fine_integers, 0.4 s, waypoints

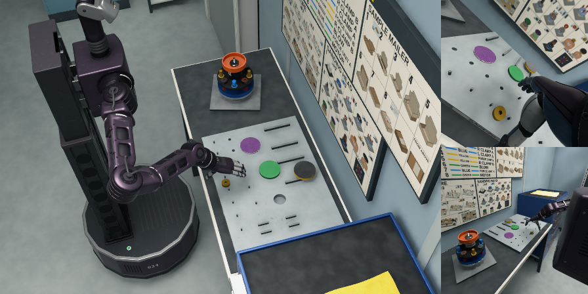R 346 -347 77, 0 1 -100, 100 -6 0, 81, tips 13 -22 96, 18 101 97, 3 101 98, -10 102 95, -23 98 78. Base. Camera 131 -1399 1577, 12 61 -78, 96 -28 -7
34587,-34673,7742,-22833,-21535,-88,8060,1278,-2248,9601,1772,10101,9685,286,10103,9833,-1023,10186,9501,-2349,9772,7812,0,0,0

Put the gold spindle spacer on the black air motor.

34572,-34932,7400,-22845,-21523,-74,8060,1246,-2263,9614,1777,10062,9685,293,10092,9822,-1037,10119,9545,-2417,9856,7706,-1,-3,-1
